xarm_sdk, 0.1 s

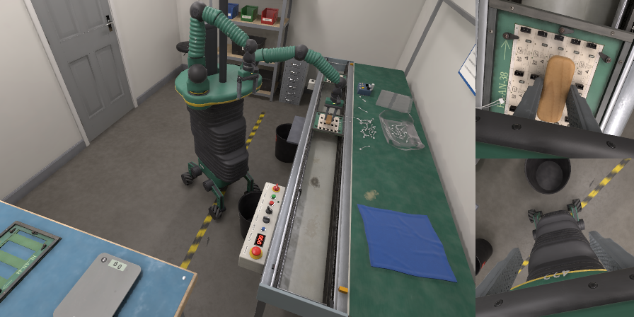R 293 -13 291, 0 0 -100, 0 -100 0, 100. L 521 548 43, 0 0 -100, -83 -55 0, 35. Base. Camera 1342 -919 1011, -58 48 -66, 61 79 4
right.set_servo_cartesian([293.5, -13.2, 291.0, 179.9, 0.0, 0.1])
right.set_gripper_position(772)
left.set_servo_cartesian([520.9, 547.8, 43.0, 179.9, -0.1, -56.4])
left.set_gripper_position(270)
base.move(0.0, 0.0, 0.0)

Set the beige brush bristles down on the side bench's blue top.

right.set_servo_cartesian([293.1, -13.6, 291.1, 179.9, 0.0, 0.1])
left.set_servo_cartesian([519.5, 547.2, 81.1, 179.8, -0.1, -56.4])
left.set_gripper_position(169)
base.move(-0.1, 0.2, 0.0)
